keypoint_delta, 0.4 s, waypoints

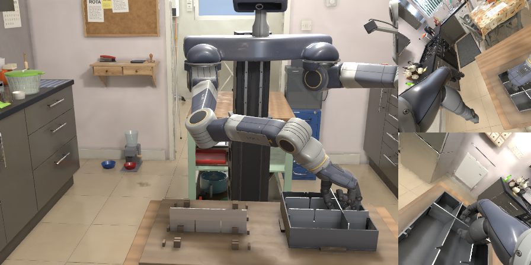R 355 500 972, 8 100 2, 100 -8 -4, 22, tips 15 29 125, 24 66 126, 6 65 126, -10 40 62, -21 39 56. L 517 225 994, 0 100 0, -8 0 100, 96, tips 15 12 123, 21 -106 124, 4 -106 125, -13 -107 122, -28 -104 102. Camera 574, 0 29 96, 100 1 0

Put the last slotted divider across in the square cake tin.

R493451501496501504504501491t500500500i500500500m500500500r500500503l500500503 L500500500500500500500500500
